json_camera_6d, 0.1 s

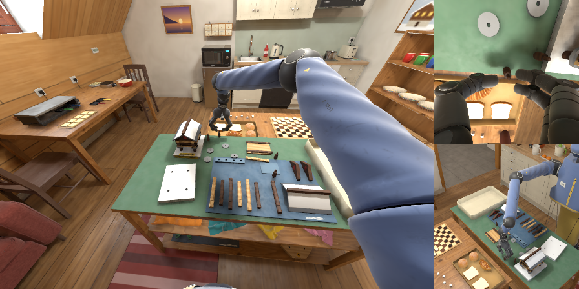R 19 -102 1029, -7 76 65, -100 -7 -3, 29, tips 0 -27 159, 15 25 160, -15 25 160. Base. Camera 1479, -2 -76 -65
{"arm": {"position": [0.019, -0.102, 1.029], "rotation": [-0.028, 0.646, -0.763, -0.997, -0.075, -0.027], "gripper": 0.029, "thumb": [0.000, -0.027, 0.159], "index": [0.015, 0.025, 0.160], "middle": [-0.015, 0.025, 0.160]}, "base": [0.000, 0.000, 0.000]}

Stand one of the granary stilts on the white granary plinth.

{"arm": {"position": [0.017, -0.085, 1.046], "rotation": [-0.025, 0.646, -0.763, -0.997, -0.072, -0.029], "gripper": 0.029, "thumb": [0.000, -0.026, 0.159], "index": [0.015, 0.025, 0.160], "middle": [-0.015, 0.025, 0.160]}, "base": [0.000, 0.000, 0.000]}
